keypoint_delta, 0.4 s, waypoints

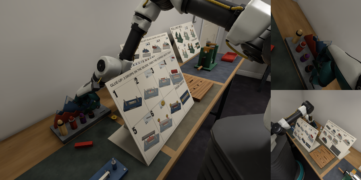R -220 399 511, -4 100 1, -99 -4 12, 16, tips 17 25 106, 17 69 108, 7 44 74, -10 40 66, -22 39 59. Base. Camera 1345, -2 52 85, 100 4 0

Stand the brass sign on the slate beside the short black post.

R493356522465500472459488483t500500501i500500500m500500500r500500500l500500500 B500500500
